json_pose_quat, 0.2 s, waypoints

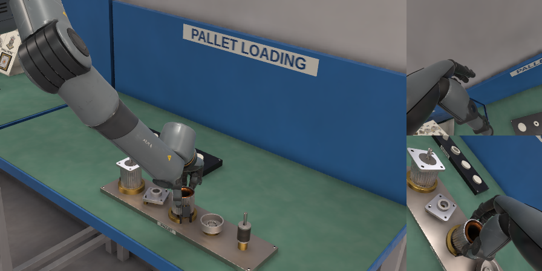R 237 -488 76, 0 -2 -100, 98 21 -1, 48, tips 17 13 124, 26 77 125, 6 78 125, -13 42 57. L 578 -55 647, 0 0 -100, -100 0 0, 96, tips 17 13 122, 29 -106 123, 6 -107 125, -18 -107 121. Camera -696 -1005 769, 80 40 -45, 47 -88 5
{"right": {"position": [0.237, -0.488, 0.076], "rotation": [0.005, 0.630, 0.777, -0.007], "gripper": 0.048, "thumb": [0.017, 0.013, 0.124], "index": [0.026, 0.077, 0.125], "middle": [0.006, 0.078, 0.125], "ring": [-0.013, 0.042, 0.057]}, "left": {"position": [0.578, -0.055, 0.647], "rotation": [0.000, -0.707, 0.707, 0.000], "gripper": 0.096, "thumb": [0.017, 0.013, 0.122], "index": [0.029, -0.106, 0.123], "middle": [0.006, -0.107, 0.125], "ring": [-0.018, -0.107, 0.121]}}

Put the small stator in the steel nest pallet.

{"right": {"position": [0.237, -0.488, 0.075], "rotation": [0.005, 0.630, 0.777, -0.008], "gripper": 0.033, "thumb": [0.018, 0.032, 0.121], "index": [0.025, 0.068, 0.124], "middle": [0.006, 0.068, 0.122], "ring": [-0.013, 0.041, 0.058]}, "left": {"position": [0.577, -0.054, 0.647]}}
